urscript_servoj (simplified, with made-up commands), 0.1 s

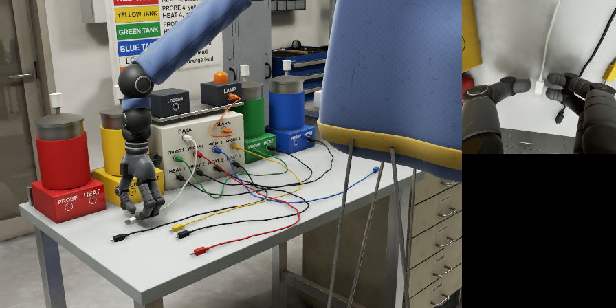R joints 88 10 -125 82 -51 1 -13, 787 38 16, 3 7 -100, -100 5 -2, 25, tips 0 -25 157, 15 23 158, -15 23 158. Torso joints 859. Base. Camera -270 896 575, 62 -73 -28, -77 -64 -3
servoj([1.5305, 0.1773, -2.1780, 1.4377, -0.8860, 0.0256, -0.2336])
rq_move(213)
set_thumb([0.000, -0.025, 0.157])
set_index([0.015, 0.023, 0.158])
set_middle([-0.015, 0.023, 0.158])
set_torso([0.859])
set_base([0.000, 0.000, 0.0000])

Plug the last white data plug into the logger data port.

servoj([1.5272, 0.2027, -2.1739, 1.4536, -0.8468, 0.0326, -0.2806])
rq_move(214)
set_thumb([0.000, -0.025, 0.158])
set_index([0.015, 0.023, 0.160])
set_middle([-0.015, 0.024, 0.160])
set_base([0.000, 0.000, 0.0002])
